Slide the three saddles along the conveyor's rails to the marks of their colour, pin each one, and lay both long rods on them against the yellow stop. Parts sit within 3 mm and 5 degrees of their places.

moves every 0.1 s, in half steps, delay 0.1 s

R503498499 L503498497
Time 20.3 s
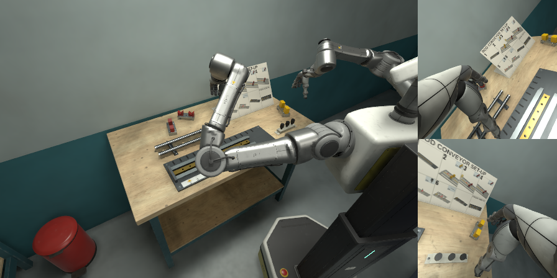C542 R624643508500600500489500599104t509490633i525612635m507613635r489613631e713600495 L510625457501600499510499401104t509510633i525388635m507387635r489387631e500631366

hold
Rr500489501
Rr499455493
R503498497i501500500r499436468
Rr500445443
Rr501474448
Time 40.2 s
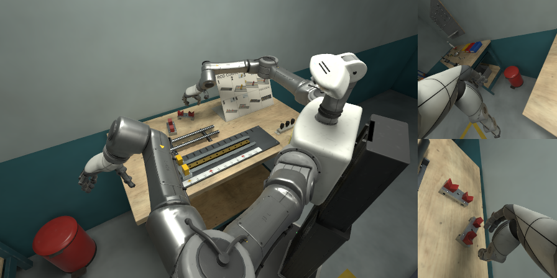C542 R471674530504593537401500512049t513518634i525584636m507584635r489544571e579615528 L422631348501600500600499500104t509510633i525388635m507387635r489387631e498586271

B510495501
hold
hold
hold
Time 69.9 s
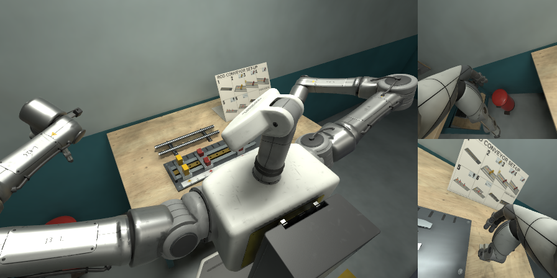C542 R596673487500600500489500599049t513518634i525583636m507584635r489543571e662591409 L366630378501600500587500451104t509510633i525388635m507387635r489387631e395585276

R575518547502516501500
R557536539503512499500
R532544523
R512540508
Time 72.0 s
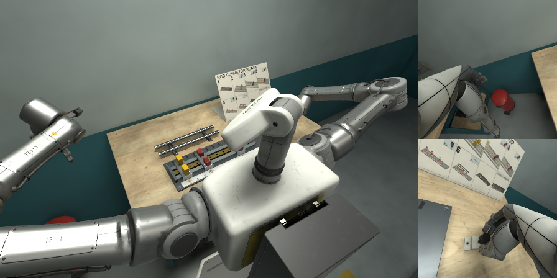C542 R609691495500600501497499600027t515528634i525571636m507573635r489544571e660596414 L366630378501600500587500451104t509510633i525388635m507387635r489387631e395585276

Rt501504500i500495500m500495500
R501496498t500503499i500497499m500499500
R501478498t501509496i499493497m499496498r500500498
R499454497t501516495i498491497m499494497r500500497
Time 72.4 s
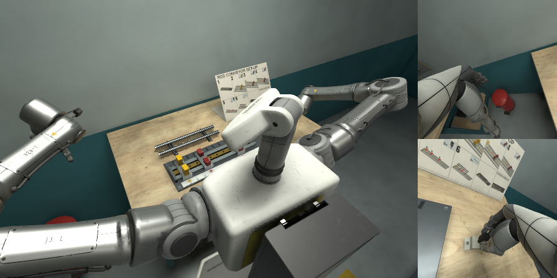C542 R609691495500600501497499600017t516533635i526566636m507566635r489544571e660595413 L366630378501600500587500451104t509510633i525388635m507387635r489387631e395585276

R499430496500502500500t501516495i498491497r500500497
R494416494t501516495i498489497r500500497
R476414484500506500500t501516495i498488496m500495498r500500497
R451424469499510502500t501516495r500500497
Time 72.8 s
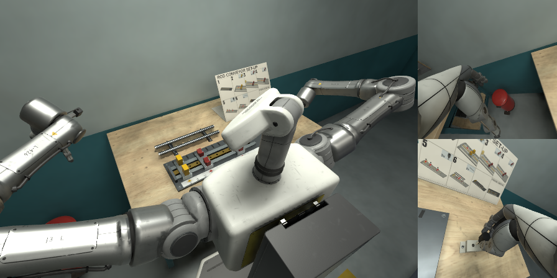C542 R608676494500600501499499600014t516535634i526567636m506564634r489544568e662591408 L366630378501600500587500451104t509510633i525388635m507387635r489387631e395585276

R426450457500516500500t501516495r500500497
R408476447498520499500t501516495i498488496r500501497
R398490444498522499500t501516495r500501497e461504563
R396496443498522499500t501516495r500501497
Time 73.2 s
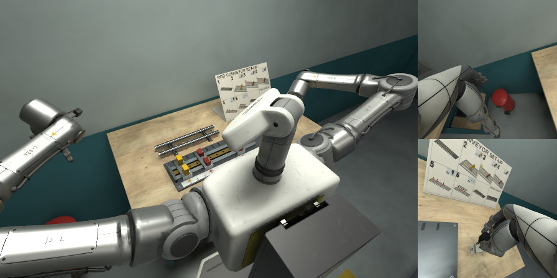C542 R594667486500600501509499600013t516535634i526566636m506563634r489544564e660591411 L366630378501600500587500451104t509510633i525388635m507387635r489387631e395584276

R394496443500520500500t501516495m500496499
R395502441500520500500t501516495r500501498
R395502441498522499500t501516495
R397502442499522497500t500516495r500502499
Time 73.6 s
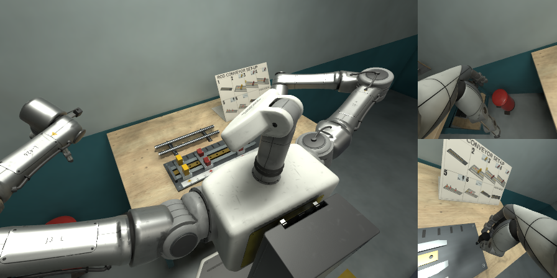C542 R570667473499600501526499597013t516535634i526566636m506563634r489545561e644593432 L366630378501600500587500451104t509510633i525388635m507387635r489387631e395585276

R395502441499522497500t500516495
R395502441500522500500t500516495
R397502442500522500500t500516495e356508573
R397502442498520499500t500516495i498487496e347486558
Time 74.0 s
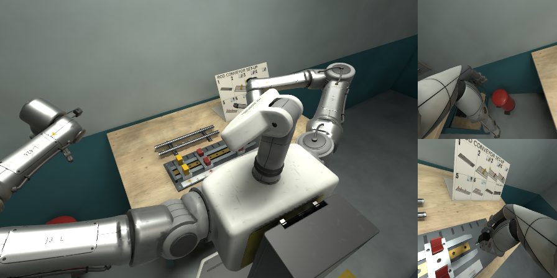C542 R549667461500600501541499591013t516535634i526566636m506563634r489547560e617596450 L366630379501600500587500451104t509510633i525388635m507387635r489387631e395585276

R399500442498520499500t500516495e340464539
R400498445500522500500t500516495e338450519
R401496443500522500500t500516495e340444501
R401494443498520499500t500516495m500497499e346446484
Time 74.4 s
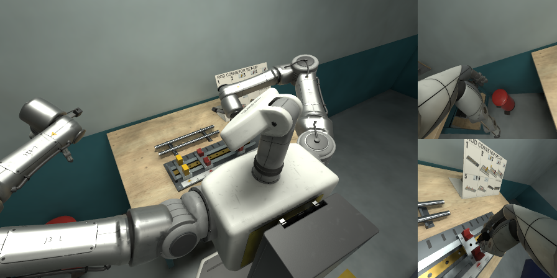C542 R527667450500600501555499583013t516535634i527566636m506563634r489547560e584586454 L366631378501600500587500451104t509510633i525388635m507387635r489387631e395585276

R401496443498520499500t500516495e353454474
R403500443499522502500t500516495e363474468
R405502444499522502500t500516495e374492468
R405500444499520502500t500516495e379492457
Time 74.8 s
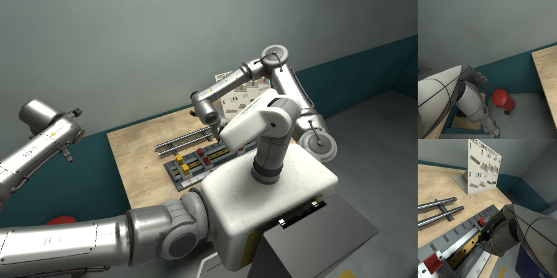C542 R508667439501600501566498575013t516535634i527566636m506563635r489547560e560580450 L366630378501600500587500451104t509510633i525388635m507387635r489387631e395585276

R402500445499520502500t500516495e385498452
R400500445499520502500t500516495e393514453
R402498445497520501500t500515495e400512447
R405500448499520502500t500515495m500498499e405508438
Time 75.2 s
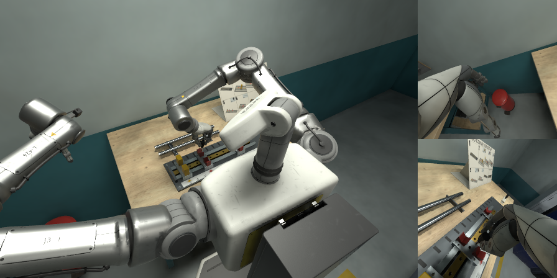C542 R484667426502600501578498562013t516535634i527566636m506563634r489547560e531580437 L366631378501600500587500451104t509510633i525388635m507387635r489387631e395584276

R413512451499518502500t500515495i497487495e413522443
R426528457499516504500t500516495e427542453
R454538473499510504500t500516495
R481540488t500516495
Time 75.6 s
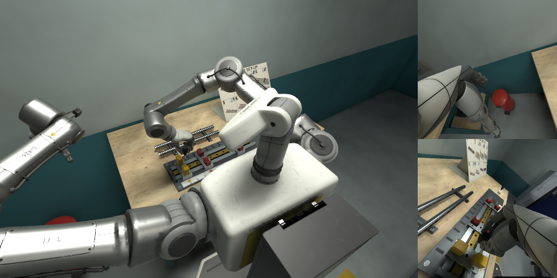C542 R468670417502600500585498552013t516535634i527566636m506563634r489547560e517584428 L366631378501600500587500451104t509510633i525388635m507387635r489387631e395585276

R499524497t500516495
R504508499t500516495
Rt500516495
R503498499t500516495
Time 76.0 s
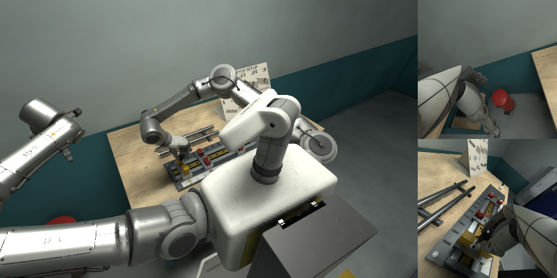C542 R465676416501600500586499551013t516535634i527566636m506563634r489547560e514588427 L366630378501600500587500451104t509510633i525388635m507387635r489387631e395585276

Rt500516495
Rt500516495
R504500499t500516495
Rt500516495
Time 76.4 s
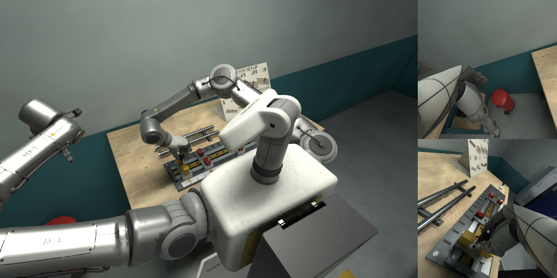C542 R465676416501600500586499551013t516535634i527566636m506563634r489547560e514589427 L366631378501600500587499451104t509510633i525388635m507387635r489387631e395585276

R504498499t500516495i497486495
Rt500516495
Rt500516495
Rt500516495
R505506497t500516495
R506518494t500516495
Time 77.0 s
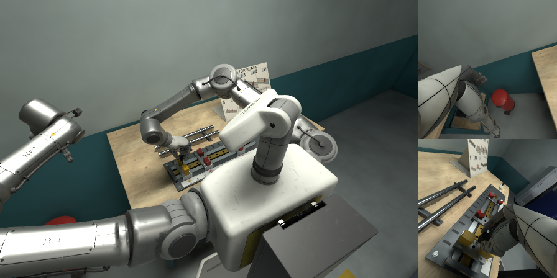C542 R465676416500600500586500551013t516535634i527566636m506563634r489547560e514589427 L366630378501600500587499451104t509510633i525388635m507387635r489387631e395585276

R506524494t500516495
R506524496t500516495
R505518497t500516495
Rt500516495
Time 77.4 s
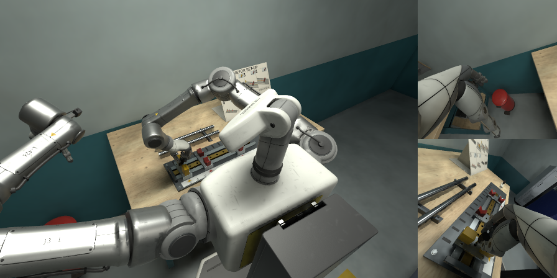C542 R466682415501600500586499551013t516535634i527566636m506563634r489547560e513592427 L366631378501600500587499451104t509510633i525388635m507387635r489387631e395585276

Rt500516495
Rt500516495
Rt500516495
R501498498t500516495
R499498497t499516495
Rt499516495
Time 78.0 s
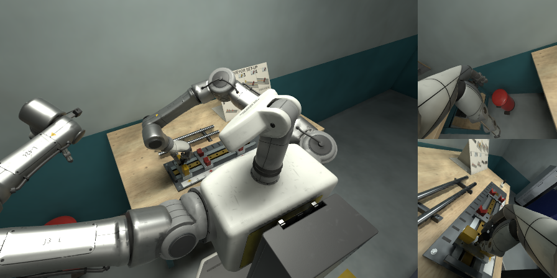C542 R466682415501600500586499551013t516535634i527566636m506563634r489547560e513592427 L366630378501600500587499451104t509510633i525388635m507387635r489387631e395585276

R501502496t499516495
R503508497t499516495
R503510499t499516495
R503506499t499516495
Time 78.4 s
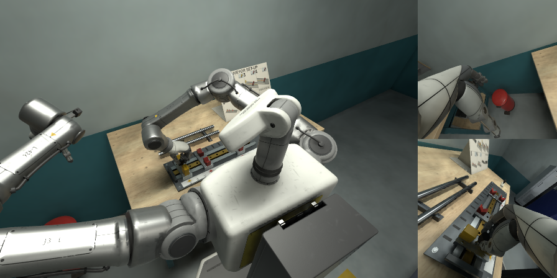C542 R466683415501600500586499551013t516535634i527566636m507563634r489547560e513593427 L366630378501600500587499451104t509510633i525388635m507387635r489387631e395585276

Rt499516495
Rt499516495
Rt499516495
Rt499516495
R503502499t499516495
R503508499t499516495
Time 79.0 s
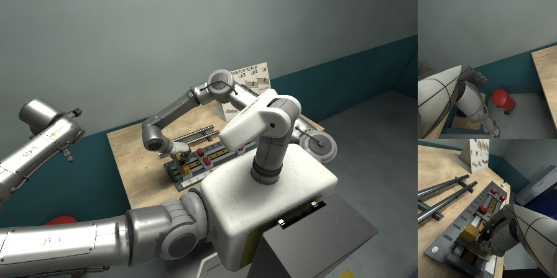C542 R465684415501600500586499551013t516535634i527566636m507563634r489547560e512594427 L366630378501600500587499451104t509510633i525388635m507387635r489387631e395585276

R503512499t499516495
R503514499t499516495
R503516499t499516495
R503516499t499516495
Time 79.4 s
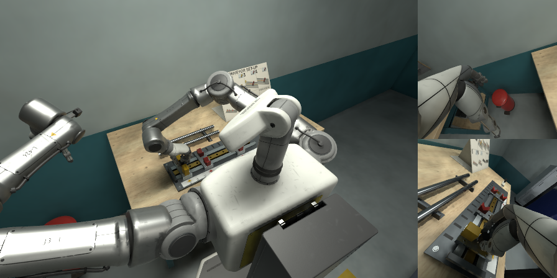C542 R465687415501600500586499551013t516535634i527566636m507563634r489547560e512596427 L366630378501600500587499451104t509510633i525388635m507387635r489387631e395585276

R503512499t499516495
Rt499516495
R503500499t499516495
Rt499516495
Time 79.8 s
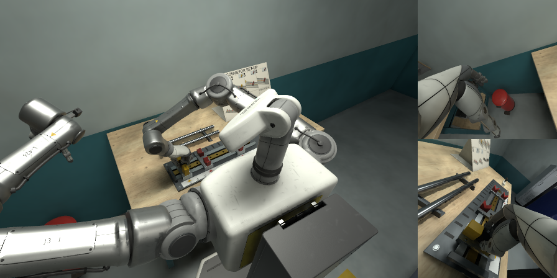C542 R465689415501600500586499551013t516535634i527566636m507563634r489547560e511597427 L366630378501600500587500451104t509510633i525388635m507387635r489387631e395585276

Rt499516495
Rt499508498i498493498m500499500
R503498497t500501500i500499500m500499500
Rt500499500i500501500m500501500
hold
R503488499t500499500i500501500m500502500
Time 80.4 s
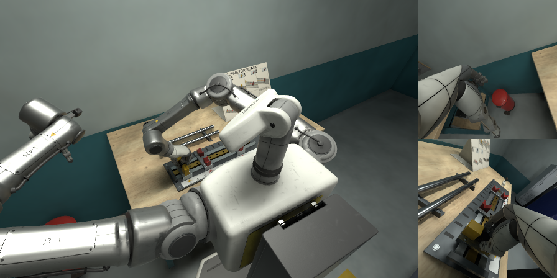C542 R465689414501600500586499551016t516533634i527567636m507563634r489547560e511597427 L366631378501600500587499451104t509510633i525388635m507387635r489387631e395585276

R504468499i500501500m500502500
R508444501t499496500i500505500m500506500
R513426504t499492499i499508499m500512500r500498505
R532430519500494500500i499508499m500513500
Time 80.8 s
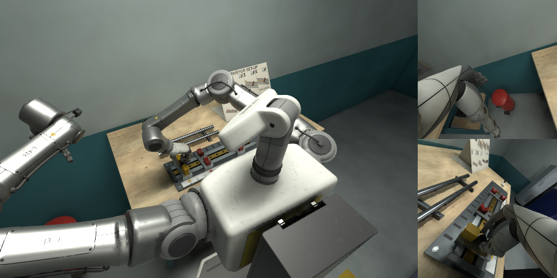C542 R466683415500600500586500551019t515532634i527569636m507566634r489547560e513593427 L366631378501600500587499451104t509510633i525388635m507387635r489387631e395585276

R564456535500488500500t499495500m500508501r500499506
R587478549500484500500m500502501r500499506
R598492555501482498500r500499505
R600498555501480498500r500498504e581470543
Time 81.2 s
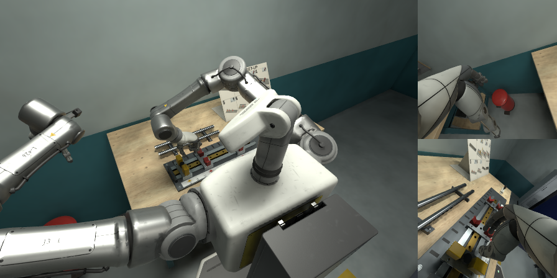C542 R479672423499600500581500559037t514524634i526577635m507578635r489545568e530581436 L366630378501600500587499451104t509510633i525388635m507387635r489387631e395585276

R600500553501480498500r500499502e584472540
R600496553501482498500e591476536
R602496554501482498500e598480534
R602496554501480498500e602480529
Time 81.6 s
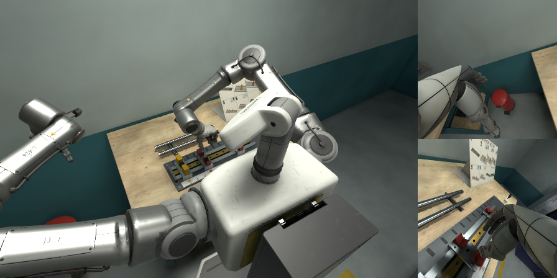C542 R500672434500600501572500570037t514524634i526577635m507577635r489543571e550575444 L366631378501600500587499451104t509510633i525388635m507387635r489387631e395585276

R602498554501480498500e604484523
R605500553501482498500e610488519
R605500553501482498500e616490512
R604500555501482498500e621492503
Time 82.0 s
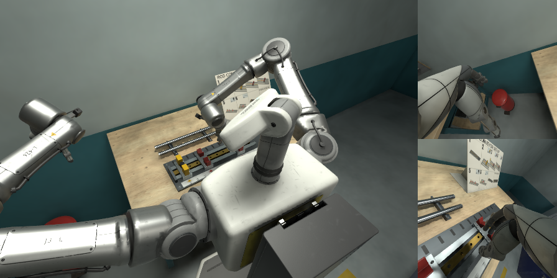C542 R521672446500600500561500579037t514524634i526577635m507577635r489543571e574572448 L366630378501600500587499451104t509510633i525388635m507387635r489387631e395585276

R600498555500482500500e621494495
R596496554500482500500e622496487
R596496554501480498500e624500479
R599500553503480499500e627508472
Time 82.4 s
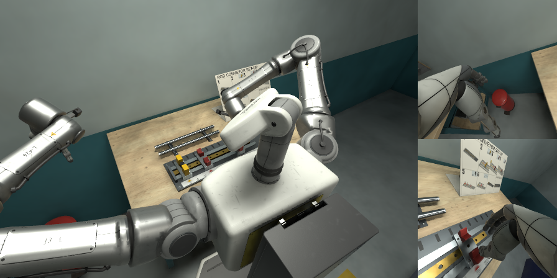C542 R542672457500600500549500587037t514524634i526577635m507577635r489543571e601571446 L366630378501600500587499451104t509510633i525388635m507387635r489387631e395585276

R600500553502482501500e628512461
R600500553502482501500e627516453
R600498555502480501500e621522444
R600496555502480501500e621536438
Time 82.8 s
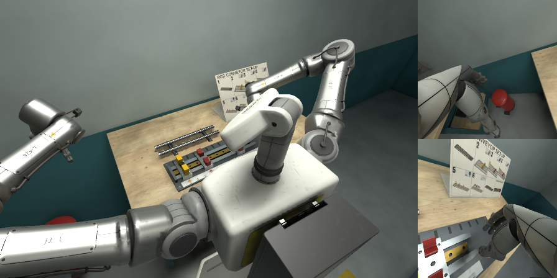C542 R562673469500600500536500593037t514524634i526577635m507577635r489543571e629575435 L366630378501600500587499451104t509510633i525388635m507387635r489387631e395585276

R602496554500482500500e616546432
R602498554501482498500e601546429
R600500555503482499500e581538432
R596502554502480501500e568536438
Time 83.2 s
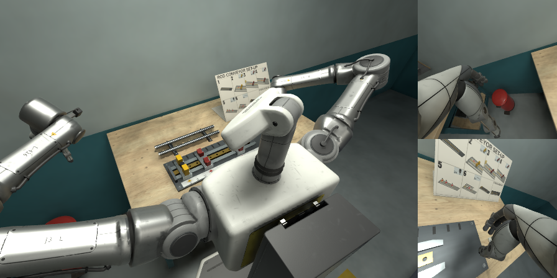C542 R581672479500600500524500597037t514524634i526577635m507577635r489543571e646582424 L366630378501600500587499451104t509510633i525388635m507387635r489387631e395585276

R597500552502480501500e556534443
R600500553502482501500e546526450
R599498553502482501500
R592506548502482501500
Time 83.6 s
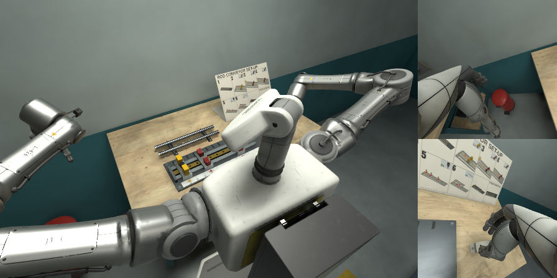C542 R604673492500600500508500600037t514524634i526577635m507577635r489543571e661589410 L366630378501600500587500451104t509510633i525388635m507387635r489387631e395584276

R576524544502484501500
R555538532502490501500
R527544515
R508534502
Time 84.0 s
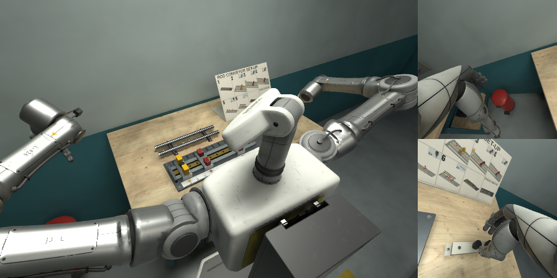C542 R618679501500600500498500600037t514524634i526577635m507577635r489543571e661591410 L366630378501600500587500451104t509510633i525388635m507387635r489387631e395584276

R501516498
R499502497500500500500
hold
hold
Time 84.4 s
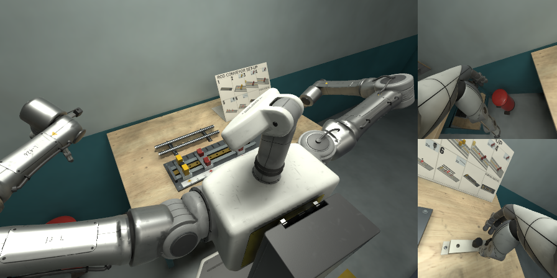C542 R619682501500600501498499600037t514524634i526577635m507577635r489543571e661591411 L366630378501600500587500451104t509510633i525388635m507387635r489387631e395585276

hold
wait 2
R497498497
hold
hold
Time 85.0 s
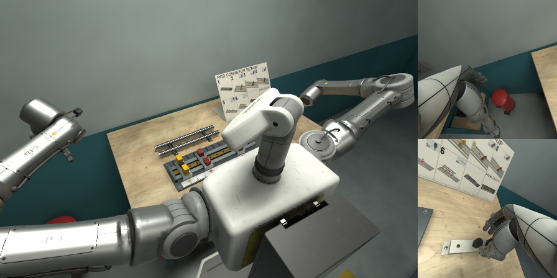C542 R618682501500600500498500600037t514524634i526577635m507577635r489543571e660591411 L366630378501600500587500451104t509510633i525388635m507387635r489387631e395584276

hold
R501514496
R501530496
R501538496
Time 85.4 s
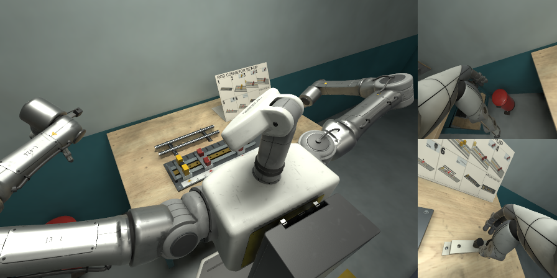C542 R618684501500600500498500600037t514524634i526577635m507577635r489543571e660591412 L366630378501600500587500451104t509510633i525388635m507387635r489387631e395584276

R499534497
R499520497
hold
hold
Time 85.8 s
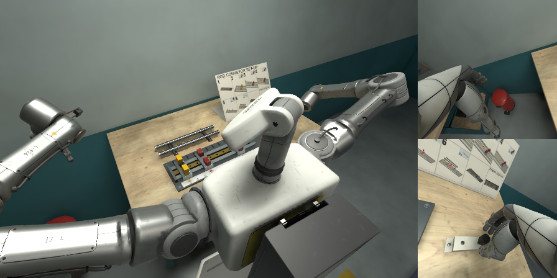C542 R618690501500600500498500600037t514524634i526577635m507577635r489543571e658592415 L366630379501600500587500451104t509510633i525388635m507387635r489387631e395584276

hold
R501498498t500502500m500498500
R501500498t501506500i500496500m500495500
Rt501509500i500493500m500491500
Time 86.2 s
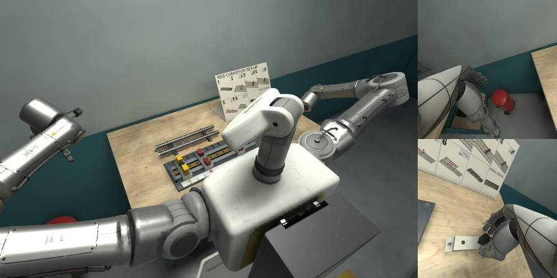C542 R618690500500600500498500600036t514524634i526577635m507577635r489543571e658592415 L366630378501600500587500451104t509510633i525388635m507387635r489387631e395585276

Rt502511500i500490500m500490500
Rt501506500i500489500m500495500
R501494498t501504500i500496500m500495500
R501478496t500501499i499501500m500498499
